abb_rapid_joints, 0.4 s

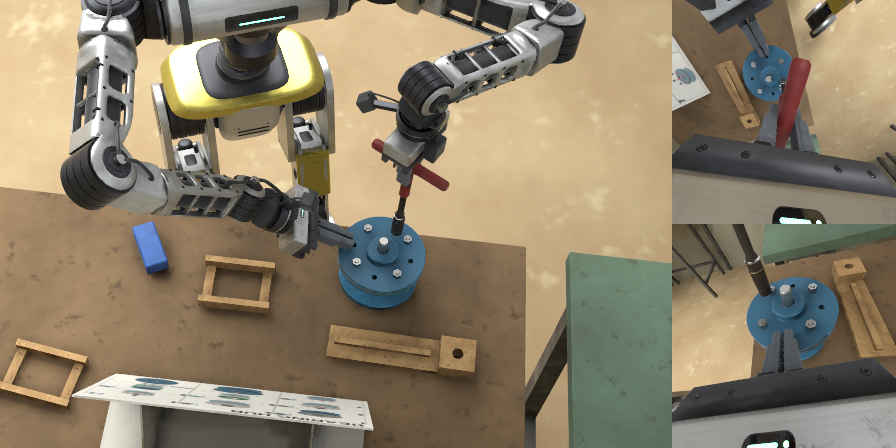R joints 92 17 -135 114 -25 -26 114, 357 83 896, 25 80 -55, 96 -30 0, 3. L joints 95 49 -78 118 101 -102 -72, 367 173 1082, -1 0 -100, -60 80 0, 17. Torso joints 451. Base. Camera 1249 -288 2466, -50 20 -84, 28 96 6
T_ROB_R: MoveAbsJ [92.0,17.1,-134.6,114.5,-25.2,-25.8,114.2], vmax, fine, tool0;
T_ROB_R: g_MoveTo 3.1;
T_ROB_L: MoveAbsJ [94.8,48.6,-78.2,118.4,100.7,-102.1,-71.5], vmax, fine, tool0;
T_ROB_L: g_MoveTo 17.4;
Set_torso [451.5];
Set_base [0.0,0.0,0.0];

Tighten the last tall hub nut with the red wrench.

T_ROB_R: MoveAbsJ [91.9,16.5,-135.0,113.9,-24.6,-25.5,114.2], vmax, fine, tool0;
T_ROB_R: g_MoveTo 6.6;
T_ROB_L: MoveAbsJ [94.7,50.0,-78.5,117.7,100.3,-101.8,-56.9], vmax, fine, tool0;
T_ROB_L: g_MoveTo 0.4;
Set_base [0.1,-0.1,0.0];
